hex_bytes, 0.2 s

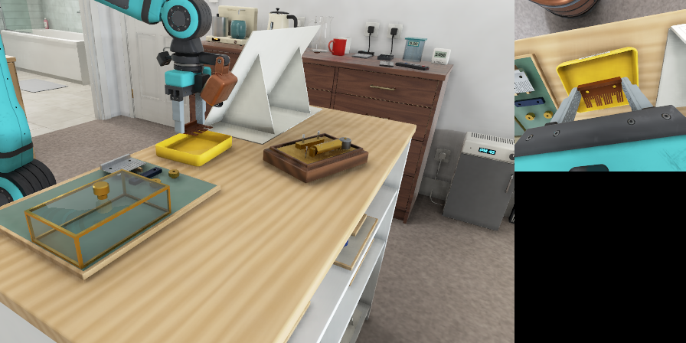R -141 266 816, 0 100 0, 43 0 90, 71. Camera 334, 2 42 91, 100 -5 0

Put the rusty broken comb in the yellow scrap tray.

8058008058008008006AE
